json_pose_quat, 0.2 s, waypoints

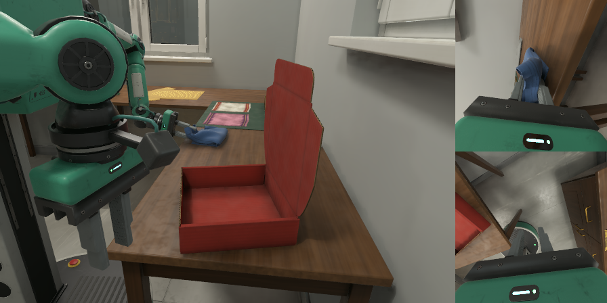R 419 -449 170, 0 0 -100, -34 -94 0, 30. L 408 355 34, 96 -9 -27, -27 3 -96, 28. Base. Camera 554 -714 404, 0 92 -39, 100 1 2
{"right": {"position": [0.419, -0.449, 0.170], "rotation": [0.001, -0.985, 0.173, -0.002], "gripper": 0.030}, "left": {"position": [0.408, 0.355, 0.034], "rotation": [0.406, -0.536, 0.590, -0.447], "gripper": 0.028}, "base": [0.000, 0.000, 0.000]}

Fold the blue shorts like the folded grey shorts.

{"left": {"position": [0.409, 0.355, 0.039], "gripper": 0.033}}
